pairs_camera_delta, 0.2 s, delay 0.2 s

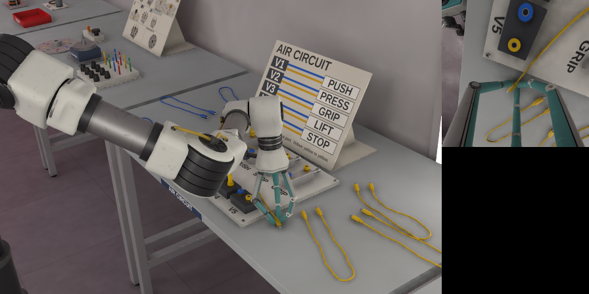R 145 186 1515, 12 93 36, 92 -24 31, 5, tips 0 -12 198, 5 5 197, -4 6 197. Base. Camera 902, -7 -88 -48

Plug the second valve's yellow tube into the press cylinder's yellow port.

position x=+0 y=-8 z=-6 rotation rx=+0.0 ry=+0.1 rz=-0.1 grip=+26 thumb thumb_x=+0 thumb_y=+27 thumb_z=-11 index index_x=-28 index_y=-18 index_z=-16 middle middle_x=+26 middle_y=-19 middle_z=-16 | base forward=+0 left=+0 turn_left=+0.0
